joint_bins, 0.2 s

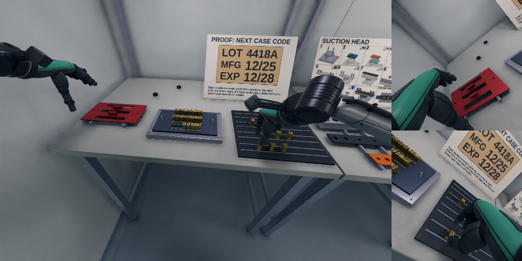R joints 73 68 -56 129 52 -86 64, 496 -229 55, 1 0 -100, 99 -15 1, 15, tips 15 25 124, 15 69 126, 6 43 74, -10 41 66, -22 40 59. L joints 86 73 -58 103 72 -59 22, 612 331 151, 24 -4 -97, -96 15 -24, 96, tips 15 12 123, 21 -106 124, 4 -106 125, -13 -107 122, -28 -104 102. Torso joints 180. Base. Camera 181 -5 372, 74 -4 -67, -5 -100 1

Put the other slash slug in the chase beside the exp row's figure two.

125 131 128 129 127 132 128 41 128 128 128 128 128 128 128 128 128 128 128 128 128 128 128 128 128 128 128 128 128 128 255 128 128 128 128 128 128 128 128 128 128 128 128 128 128 128 128 128 128 128
